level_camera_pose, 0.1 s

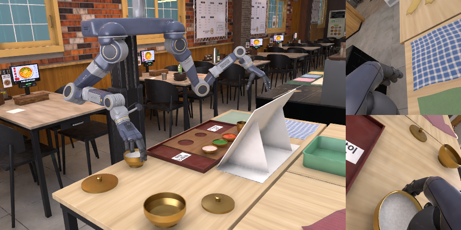R -170 498 1132, 0 100 1, 64 0 -77, 96, tips 15 -11 123, 24 101 125, 6 100 125, -10 40 66, -22 39 60. L 481 364 1711, 0 100 0, -94 0 35, 96, tips 15 12 123, 21 -106 124, 4 -106 125, -13 -107 122, -28 -104 102. Base. Camera 547, -1 28 96, 100 4 0
R457625533500600501564500423096t500500500i500500500m500500500r500500500l500500500 L620591678500600500406500535096t500500500i500500500m500500500r500500500l500500500 B500500500

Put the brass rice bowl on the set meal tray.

R457625533500600501564500423077t500531504i499484503m500486500r500500497l501500497
